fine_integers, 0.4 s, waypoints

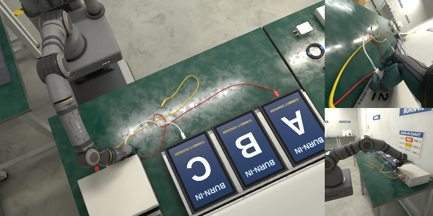R 588 54 820, 16 7 -99, -9 99 6, 13, tips 17 21 90, 14 56 92, 5 37 55. Base. Camera 903 149 2081, -33 7 -94, 40 91 -7
58826,5435,82026,-1212,29763,929,1309,1697,2098,9043,1428,5637,9170,534,3697,5546,0,0,0

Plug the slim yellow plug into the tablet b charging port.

58368,5328,83435,-1213,29751,926,1336,1467,2173,9058,1394,5716,9166,534,3689,6155,-12,-18,0
